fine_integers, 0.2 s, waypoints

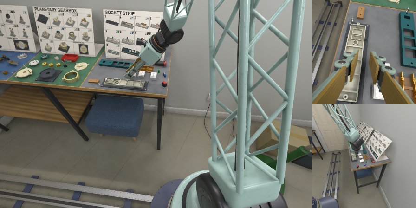R 737 119 65, 29 60 -75, 90 -43 1, 29. Base. Camera 53 186 590, 61 -20 -77, -32 -95 0
73704,11932,6455,-22285,-14029,-8502,2901,0,0,0

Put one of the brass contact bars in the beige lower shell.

76268,7337,6842,-22313,-14042,-8457,1842,1,15,-2
